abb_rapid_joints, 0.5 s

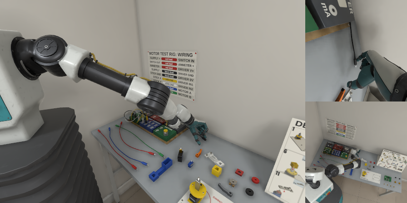R joints -36 59 66 16 -44 53, 93 -764 24, -53 -27 -80, 63 -76 -17, 53, tips 15 0 124, 15 92 125, 6 44 74, -10 40 66, -21 39 59. Torso joints 452. Base. Camera -518 -383 580, 90 -17 -41, -21 -97 -7
MoveAbsJ [-36.0,59.2,66.3,16.4,-43.5,52.6], vmax, fine, tool0;
g_MoveTo 52.8;
Set_thumb [15.3,0.3,124.2];
Set_index [15.3,92.5,125.2];
Set_middle [6.1,43.8,74.4];
Set_ring [-9.9,40.2,65.7];
Set_little [-21.1,38.7,59.2];
Set_torso [452.0];
Set_base [0.0,0.0,0.0];

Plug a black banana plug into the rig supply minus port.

MoveAbsJ [-27.9,57.6,62.9,14.3,-52.1,53.4], vmax, fine, tool0;
g_MoveTo 20.9;
Set_thumb [15.3,22.7,124.3];
Set_index [15.3,72.3,125.3];
Set_middle [5.7,43.1,73.8];
Set_ring [-10.0,40.0,65.3];
Set_little [-20.7,38.8,59.2];
Set_base [0.0,-0.1,0.0];
